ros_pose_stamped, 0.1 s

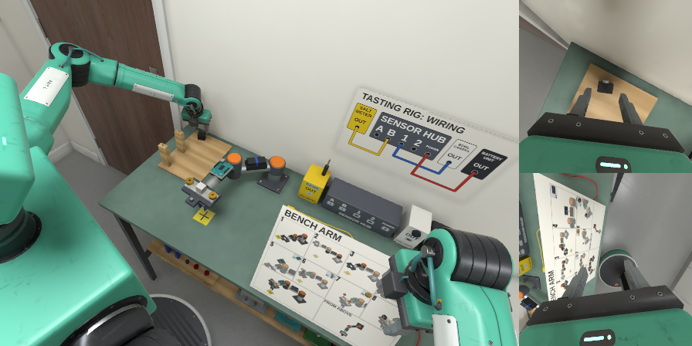R 440 -460 367, -1 0 -100, -81 -59 1, 70. L 685 422 76, 23 14 -96, 55 -84 1, 53. Base. Camera 140 -346 880, 52 39 -76, 69 -72 10
right_pose: {position: {x: 0.4404, y: -0.4597, z: 0.3672}, orientation: {x: 0.892, y: -0.451, z: -0.003, w: 0.002}}
right_gripper: {position: 0.0702}
left_pose: {position: {x: 0.6854, y: 0.4221, z: 0.0758}, orientation: {x: -0.949, y: -0.283, z: -0.131, w: 0.036}}
left_gripper: {position: 0.0530}
base: {forward: 0.0000, left: 0.0000, turn_left: 0.000}

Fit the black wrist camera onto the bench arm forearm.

right_pose: {position: {x: 0.4405, y: -0.4595, z: 0.3672}, orientation: {x: 0.892, y: -0.451, z: -0.003, w: 0.002}}
left_pose: {position: {x: 0.6892, y: 0.4242, z: 0.0531}, orientation: {x: -0.948, y: -0.289, z: -0.131, w: 0.036}}
